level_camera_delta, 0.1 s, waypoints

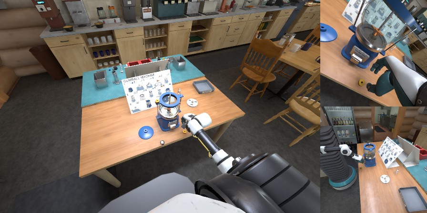R 181 734 479, 1 100 2, -34 -1 94, 37, tips 15 21 124, 24 73 125, 6 73 125, -10 41 62, -21 39 56. Base. Head -25 48. Camera 839, 0 74 67, 100 0 0

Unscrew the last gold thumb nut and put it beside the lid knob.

R483422500499507501499t500500500i500500500m500500500r500499504l500500503 B500500500 E501500
